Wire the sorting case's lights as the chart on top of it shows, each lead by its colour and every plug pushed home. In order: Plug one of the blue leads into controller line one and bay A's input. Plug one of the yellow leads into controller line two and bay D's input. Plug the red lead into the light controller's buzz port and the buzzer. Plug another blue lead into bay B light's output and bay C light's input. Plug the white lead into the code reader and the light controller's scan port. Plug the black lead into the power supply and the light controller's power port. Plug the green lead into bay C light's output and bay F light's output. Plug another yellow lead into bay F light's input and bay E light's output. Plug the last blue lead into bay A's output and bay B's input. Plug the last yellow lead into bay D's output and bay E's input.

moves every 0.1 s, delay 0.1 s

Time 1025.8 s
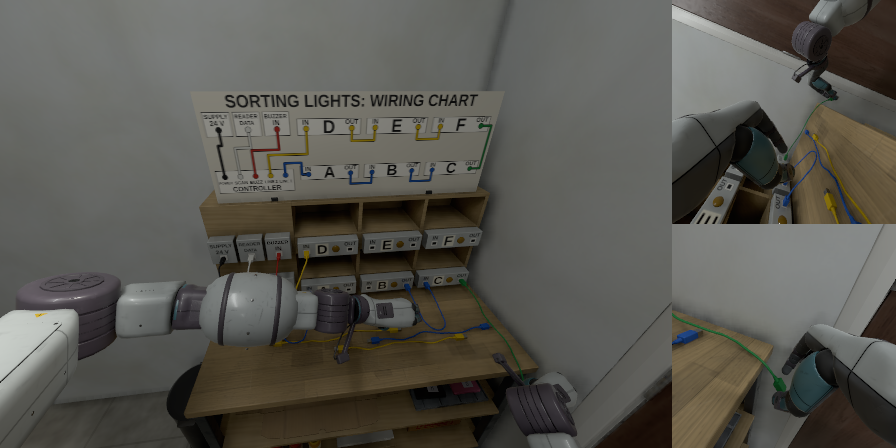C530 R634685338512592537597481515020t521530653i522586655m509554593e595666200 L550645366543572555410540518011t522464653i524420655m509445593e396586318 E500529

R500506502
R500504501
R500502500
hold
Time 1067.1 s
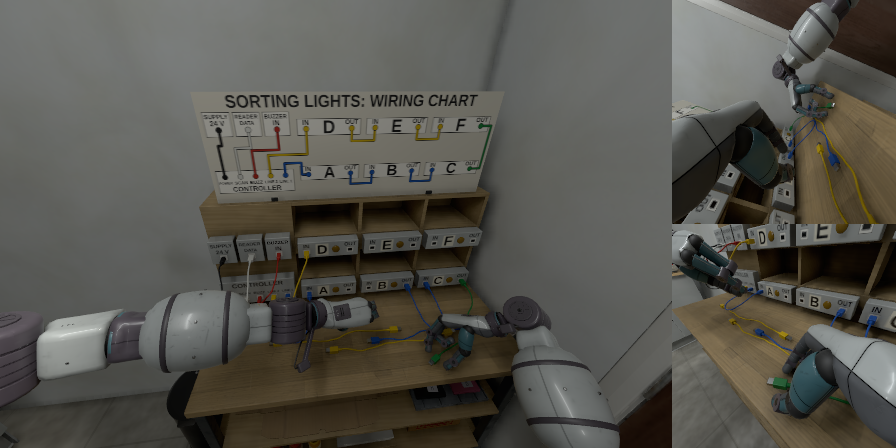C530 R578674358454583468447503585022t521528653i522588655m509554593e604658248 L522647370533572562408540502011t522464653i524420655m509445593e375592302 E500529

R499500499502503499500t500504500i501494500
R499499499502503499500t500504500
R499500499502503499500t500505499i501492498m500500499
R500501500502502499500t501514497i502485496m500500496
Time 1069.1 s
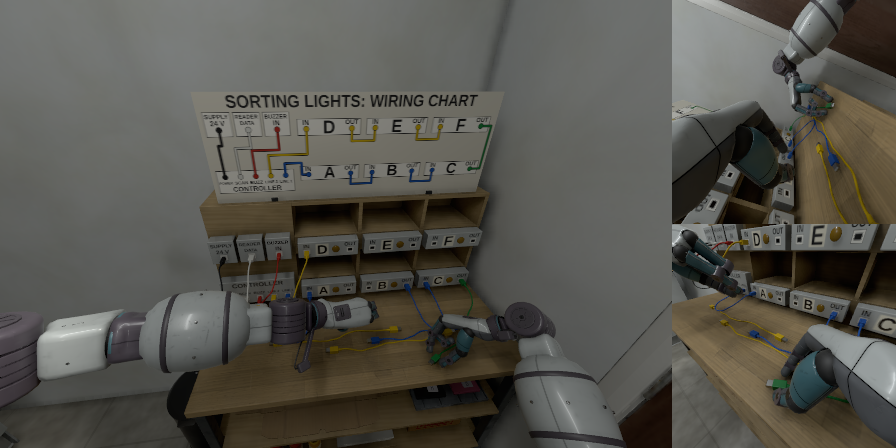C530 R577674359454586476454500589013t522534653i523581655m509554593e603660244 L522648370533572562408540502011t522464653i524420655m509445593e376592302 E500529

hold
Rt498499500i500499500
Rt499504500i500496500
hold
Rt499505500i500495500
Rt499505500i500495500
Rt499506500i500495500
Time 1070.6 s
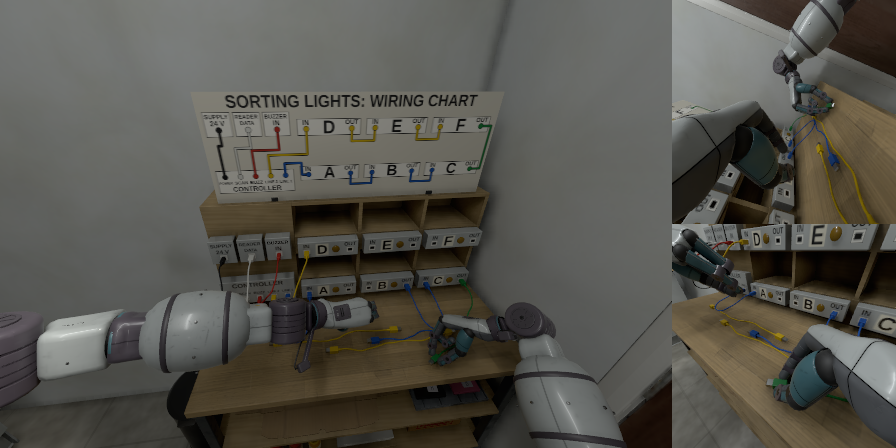C530 R577674359454586476454500589002t523541653i525572655m509554588e603660243 L522648370533572562408540502011t522464653i524420655m509445593e375592303 E500529

Rm500500496
hold
Rm500500496
Rt500513496i501489496m500500496
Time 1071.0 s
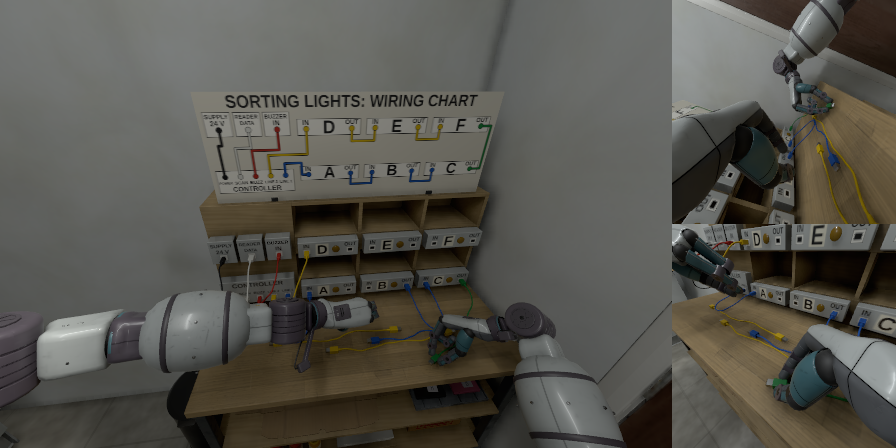C530 R577674359454586476454500589002t523541653i525572655m509554584e603660243 L522647370533572562408540502011t522464653i524420655m509445593e375592303 E500529

R500501500t500515495i502486495
R500499501t500516495m500501498
R501497501500501500500
R502495501500502500500t500511497i501490497m500502498
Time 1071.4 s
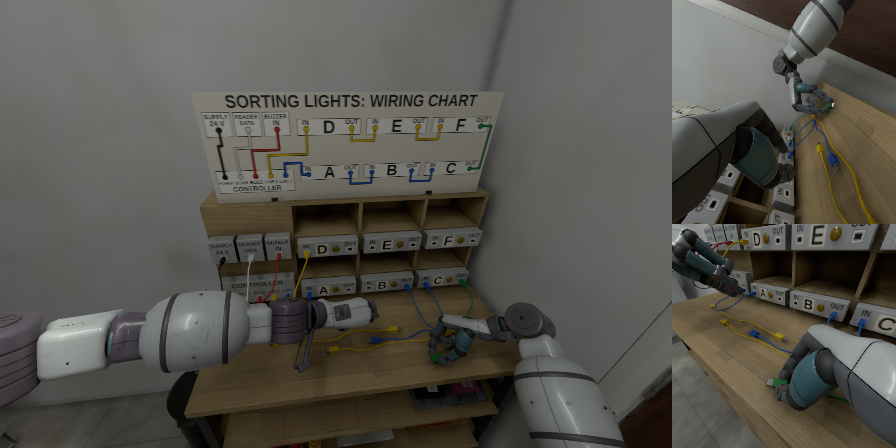C530 R577674359454586476454500589001t522541653i525572655m509555580e603660243 L522648370533572562408540502011t522464653i524420655m509445593e375592302 E500529

R503494501500502500500t501506498i501494498
R503492502500503500500
R504490503500504500500
R504489504500505500500
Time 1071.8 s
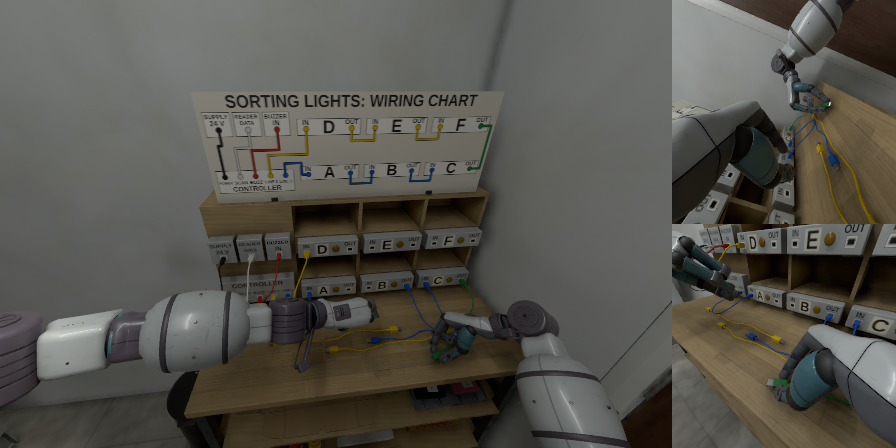C530 R578671360453586478457500590003t522541653i525572655m509556578e603660244 L522647370533572562408540502011t522464653i524420655m509445593e375592302 E500529

R505489504500506501500
R505489504500507502500
R505489504499509502500
R505488505499510501500
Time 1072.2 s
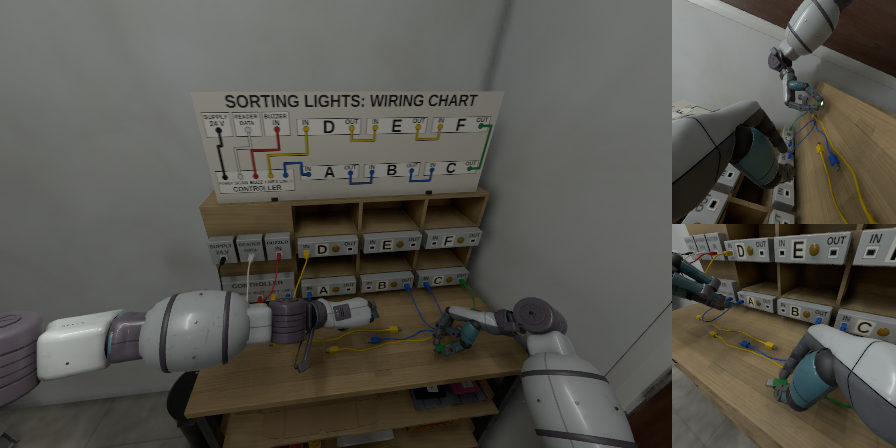C530 R580666362450585483466499594003t522541653i525572655m509556578e602660243 L522648370533572562408540502011t522464653i524420655m509445593e375592302 E500529

R506487506500511502500
R506486507500512502500e491504500
R506486508499512502500
R506485508499513502500t501508498
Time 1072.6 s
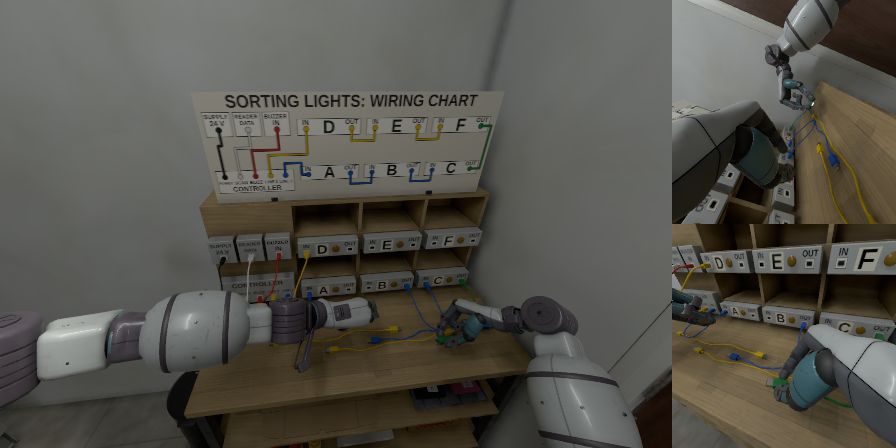C530 R583660365445583491482500598003t522541653i525572655m509556578e600662243 L522648370533572562408540502011t522464653i524420655m509445593e375592302 E500529

R508485508499513502500t501507499
R508487508500513502500t501508498 L501500500
R508487509500512502500t501507499 L503500501
R507488509500512501500t501508498 L504500502499500499500
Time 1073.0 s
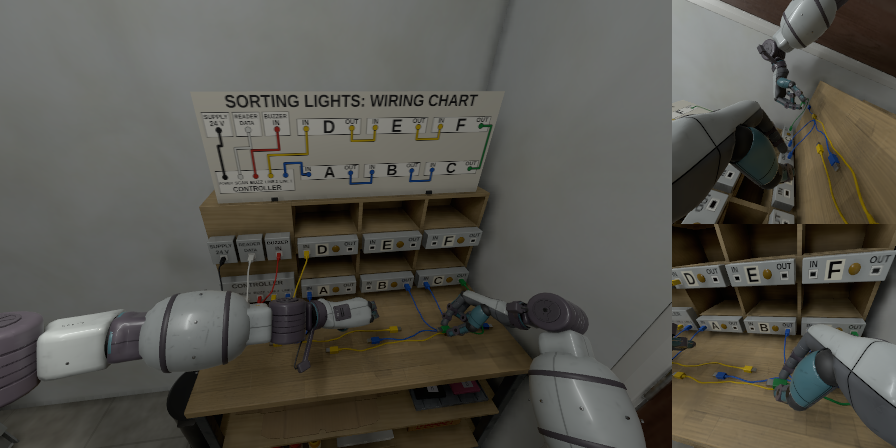C530 R586654369442581501501500600003t522541653i525573655m509556578e597663244 L523647370533572562408540502011t522464653i524420655m509445593e376592303 E500529

R508488509500513501500t501507498 L505500503
R509488509501513501500t502508498 L505500503499499499500
R509488509501513501500t501507498i500493498 L506501503499499499500
R508489509500513500500 L507501504499499499500
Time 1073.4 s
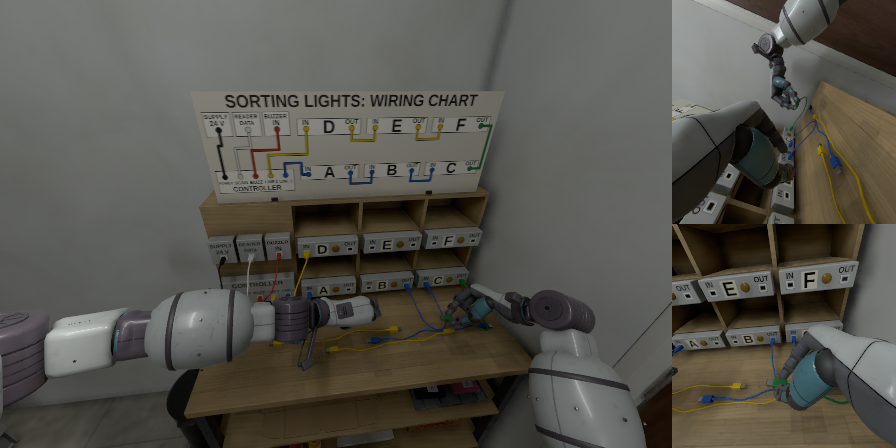C530 R590649373441580512520500598003t523541653i525573655m509556578e594663245 L524648371533572561409541501011t522464653i524420655m509445593e378593304 E500529

R508489509500513500500t501508498i501492498 L507500504499500499500
R508489509501512501500 L506501505499500499500
R508488509501512501500t501507498i501493498e487502508 L506501505499499499500
R507489509500513501500 L506501504499499499500
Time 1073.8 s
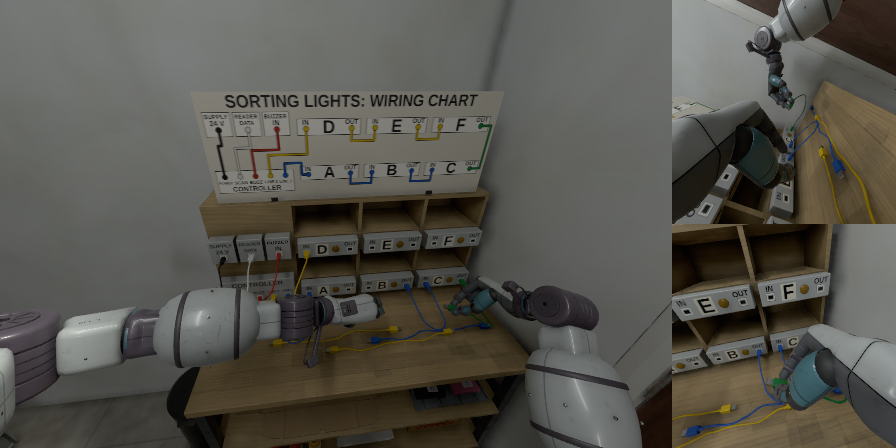C530 R593644377443579521535500594003t523541653i524573655m509556578e592664247 L527648373534573560409542500011t522464653i524420655m509445593e380594305 E500529

R507488509500513500500i501492498 L506499504499499498500
R507489509500512500500t501509498i501491497 L505499504
R504494506500508500500t501508499i501492498 L503501502
Rt501509498i501491497
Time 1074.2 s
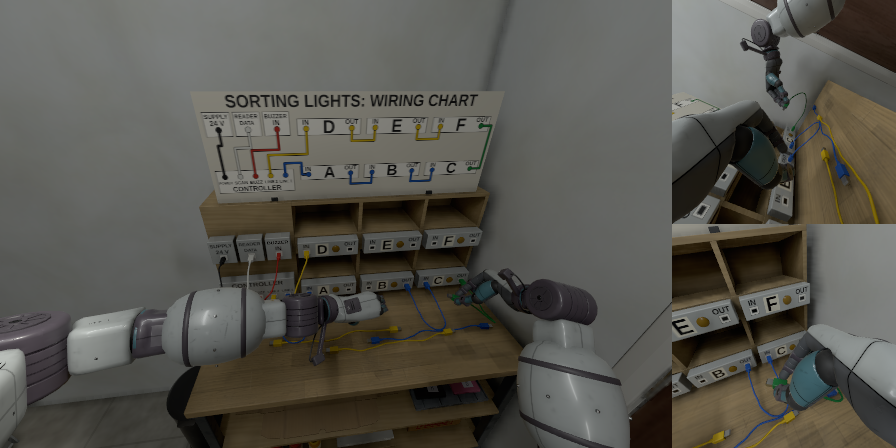C530 R596639381447578532553501585003t523541653i524572655m509556578e586664251 L530648375535573559410544498011t522464653i524420655m509445593e382596306 E500529

Rt501507498i501494498
Ri501493498
R501499500500501500500t501508498 L501499500
R504495503500505500500i501492498 L503500502499500499500
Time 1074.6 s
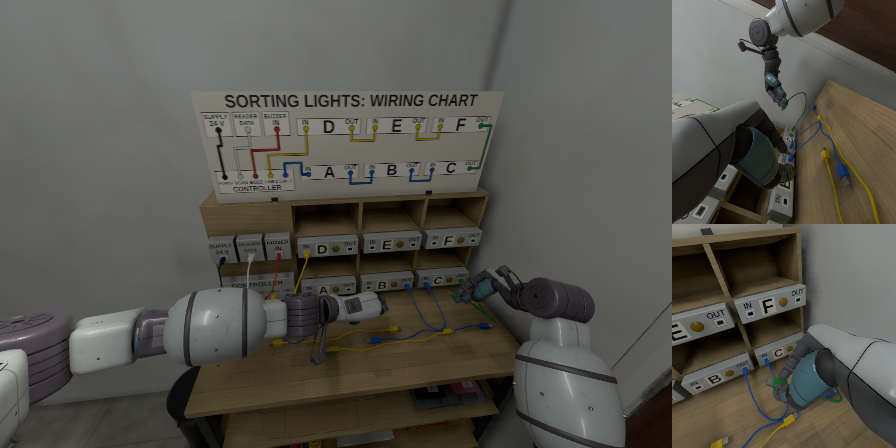C530 R597639382448578533554501584003t523541653i524573655m509556578e586664251 L530648375535573559410544498011t522464653i524420655m509445593e382596306 E500529

R507491507500510501500 L506500504
R508490510500512500500t501509498i502490497 L511500507498499498500
R508491511500512500500e502497508 L516499510497498497500
R509492511500511499500t501511497i502489496e513495505 L521498512497498496500
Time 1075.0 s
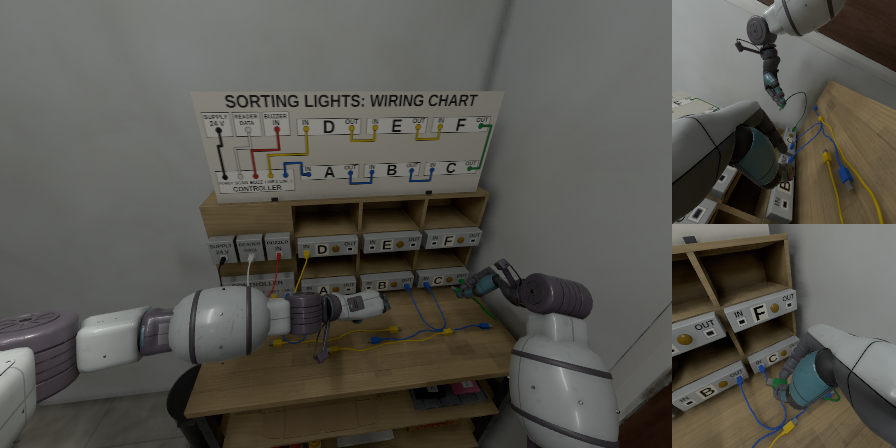C530 R600636385452578540565501576003t523541654i524573655m509556578e584663255 L534648377536573558411546497011t522464653i524420655m509445593e387597308 E500529

R510492511499511499500t501513496i501487495 L525497512497498496500
R510491511499511499500t501511496i501489496 L525498512496498496500
R509491511500511499500t501509497i501491497 L524498513496498495500
R510492511499511499500t501511497i502489497e497495513 L523498513496498495500
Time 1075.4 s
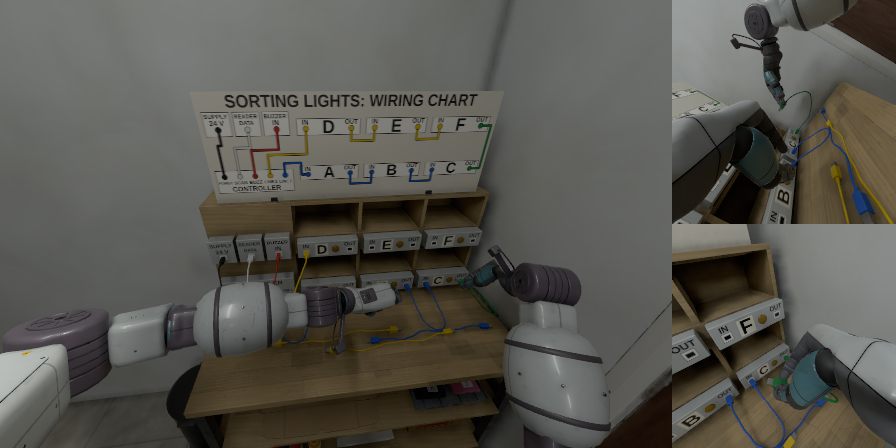C530 R604632390460579546577501564003t523541653i524572655m509556578e584661260 L543647382538574555414551491011t522464653i524420655m509445593e395601312 E500529

R510492512499511499500t501513496i502488496 L523499512497498496500
R510491512499511499500t501511497i502489497 L524497513497497496500
R510492512499511499500t501509498i501491497 L525499513496497495500
R510491512499511499500 L525499513497498495500
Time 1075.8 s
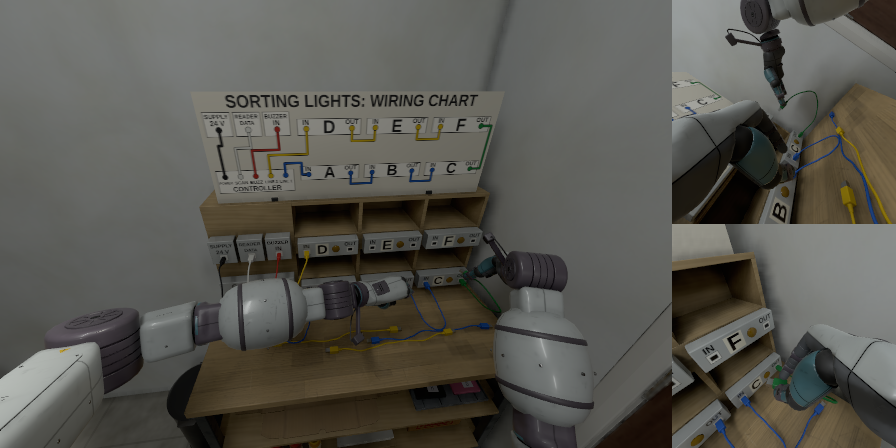C530 R609629395468580551586502551003t523541653i524572655m509556578e583658267 L554646387541575552418555485011t522464653i524420655m509445593e406605315 E500529

R510491512499511499500t501508498i501492497 L524499513497498495500
R509491512499511498500t501511497i501490497e505491514 L524498512497498495500
R509491512500511498500t501510497i501491497 L524498512496498496500
R509494511499510499500t501512497i501489497e504491514 L522499513497497496500
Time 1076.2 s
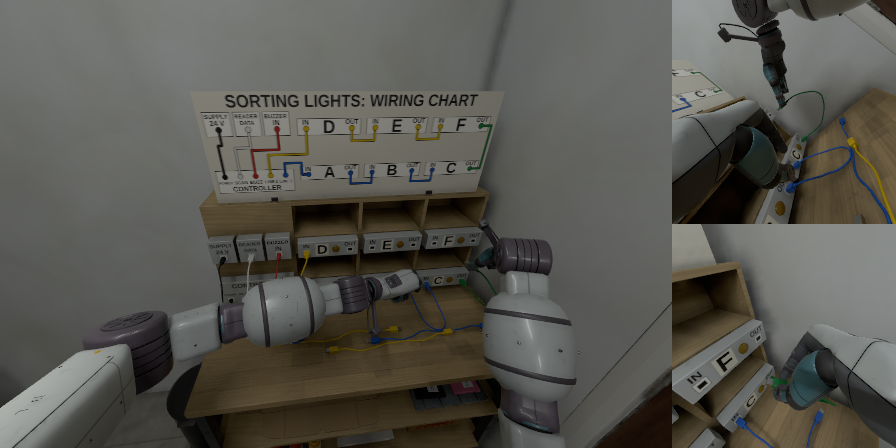C530 R614625400478581555593500537003t523541653i524572655m509556578e584655274 L565646392545575549423560480011t522464653i524420655m509445593e417608318 E500529

R507496512499508500500t501513497i502487496e508490513 L521501515497497496500
R507497512498507499500t501511497i502489496 L520505517497498496500
R507496512498507499500t501509498i501491497 L520503518497498496500
R506497512498507499500t501508498i501492498 L520505518497498496500
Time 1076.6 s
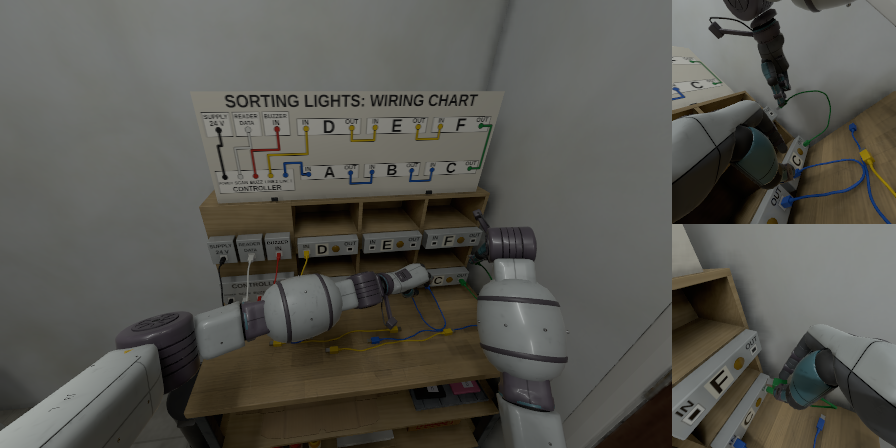C530 R617623404484582555596500527002t523541653i524572655m509556578e585652278 L573646398548575546426563475011t522464653i524420655m509445593e425610319 E500529

R506498512498506499500 L520506518497498496500
R506497512499506499500 L520505518497498496500
R506497511499506499500 L520505517497498496500
R506498510498506500500 L519505516497498496500
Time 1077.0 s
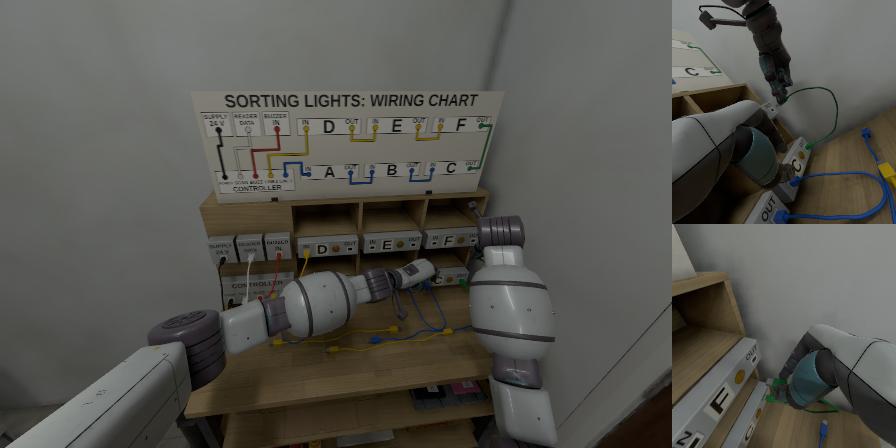C530 R620622410491583554599500516003t523541654i524573655m509556578e584647286 L583648407551574543431566469011t522464653i524420655m509445593e440611321 E500529

R506497510498506500500 L518505515498498497500
R505497509499505499500 L516504514498498497500
R504498509499504499500 L515504511498498497500
R504499508499504499500 L513503511498498498500
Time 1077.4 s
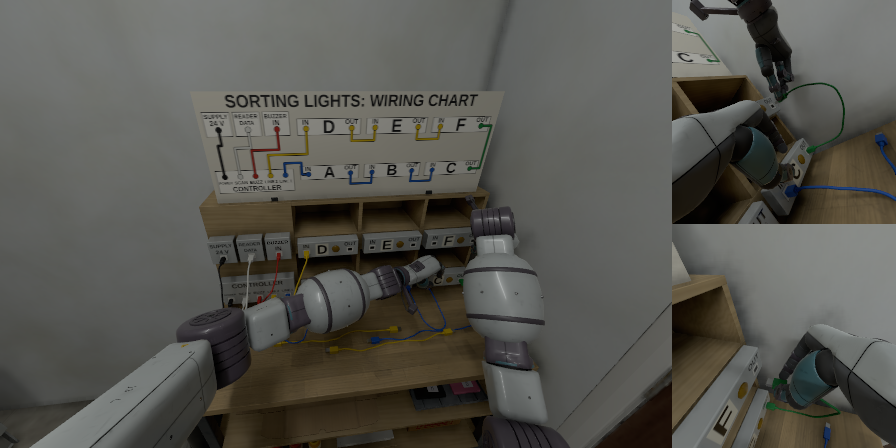C530 R623621414496585553600500508003t523541654i524573655m509556578e583643291 L590650413554573541435568465011t522464653i524420655m509445593e450611321 E500529

R503498507499504500500e502493508 L511503510499499498500
R502498506500503500500 L510502508499499498500
R503499505499503499500 L508502506499499498500
R502499503 L507500505499499499500
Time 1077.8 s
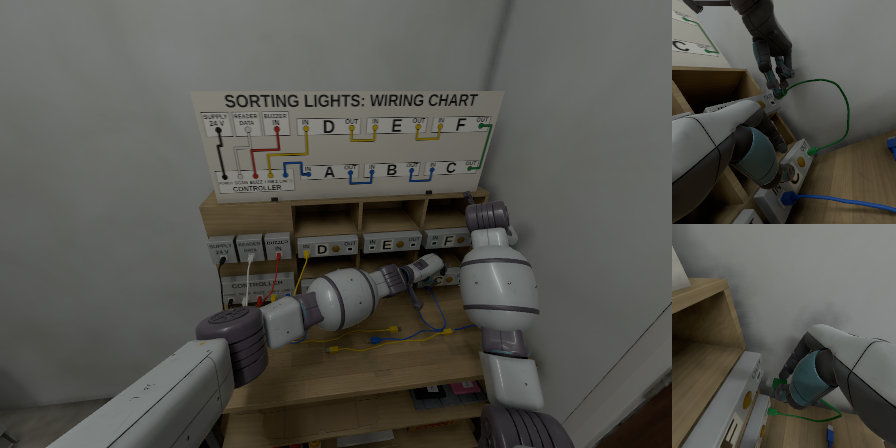C530 R624620417499585552600500503003t523541654i524573655m509556578e583640294 L595652416555573540438568462011t522464653i524420655m509445593e457610321 E500529

R501499502500502500500 L504500505499499499500
R501500502 L504501502
L502501502
hold
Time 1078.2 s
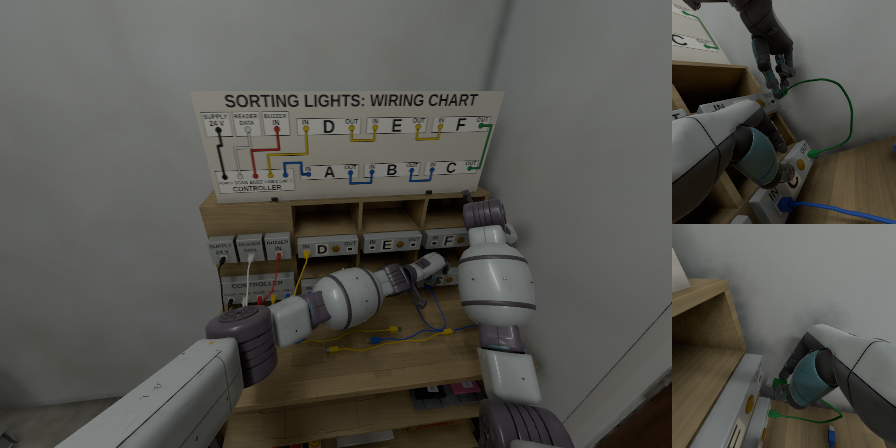C530 R625620418500586552600499501003t523541654i524573655m509556578e583639295 L597652418556572540439569461011t522464653i524420655m509445593e460609322 E500529

hold
hold
hold
R500500501499500500500t501510497i502489496
R501500502
